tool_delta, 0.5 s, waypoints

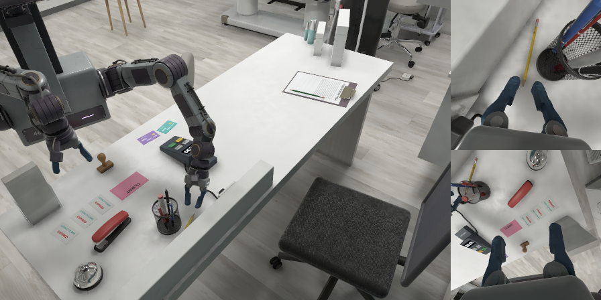R -445 646 684, 0 100 0, -87 0 -50, 72. L -145 899 740, -22 81 -55, -93 0 37, 20. Base. Camera 962, -3 67 74, 100 4 0

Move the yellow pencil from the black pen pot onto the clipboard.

R500500500 L490503554500500500501 B500500500
